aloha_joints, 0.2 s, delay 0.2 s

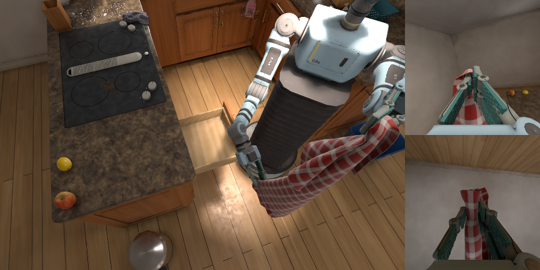R joints 42 1 63 54 -67 -59, 616 -53 1074, 53 73 -44, -81 59 0, 24. L joints 94 -8 69 27 -69 161, 616 31 1629, 84 -54 9, -52 -83 -20, 2. Torso joints 472. Camera 923 -159 1970, -39 -20 -90, -45 89 0
[1.640, -0.140, 1.206, 0.463, -1.213, 2.814, 0.01, 0.728, 0.020, 1.104, 0.937, -1.170, -1.029, 0.20, 0.472]

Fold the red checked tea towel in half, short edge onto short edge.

[1.640, -0.141, 1.208, 0.461, -1.213, 2.814, 0.00, 0.731, 0.019, 1.098, 0.936, -1.168, -1.031, 0.05, 0.472]
